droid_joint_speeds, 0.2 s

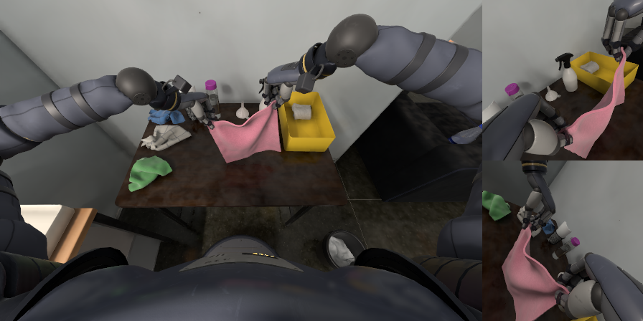R joints 97 49 -85 116 82 -60 18, 512 -96 989, 12 -2 -99, 62 78 6, 0, tips 15 44 122, 22 58 125, 4 55 124, -12 52 122, -28 54 110. L joints 82 55 -81 119 74 -52 54, 501 93 929, -12 -39 -91, -94 35 -2, 0, tips 15 -38 126, 21 -53 126, 3 -51 127, -13 -47 122, -27 -49 109. Torso joints 602. Base. Head 0 57. Camera 120 0 1300, 54 0 -84, 0 -100 0

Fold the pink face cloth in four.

[-0.08, 0.11, -0.03, 0.28, -0.47, 0.00, 0.86, 1.00, 0.000, 0.000, 0.000, 0.000, 0.000, 0.000, 0.000, 0.000, 0.000, 0.000, 0.000, 0.000, 0.000, 0.000, 0.000, 0.10, 0.01, -0.01, 0.19, -0.30, -0.24, 0.25, 1.00, 0.000, 0.000, 0.000, 0.000, 0.000, 0.000, 0.000, 0.000, 0.000, 0.000, 0.000, 0.000, 0.000, 0.000, 0.000, 0.000, 0.000, 0.000, 0.00, 0.00, 0.00]
